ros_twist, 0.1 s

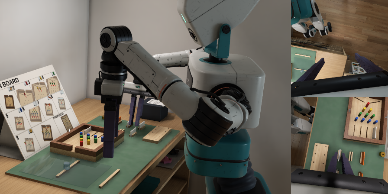R 322 -447 65, 9 24 -97, 94 -35 0, 17. L 359 361 289, 0 0 -100, 0 100 0, 128. Base. Camera 280 1494 733, 0 -96 -27, -100 -2 7

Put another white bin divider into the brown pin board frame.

right_twist: {linear: {x: -0.004, y: -0.003, z: -0.031}, angular: {x: 0.00, y: 0.00, z: 0.00}}
right_gripper: {position: 0.017}
left_twist: {linear: {x: 0.000, y: 0.000, z: 0.000}, angular: {x: 0.00, y: 0.00, z: 0.00}}
left_gripper: {position: 0.128}
cmd_vel: {linear: {x: 0.000, y: 0.000}, angular: {z: 0.00}}
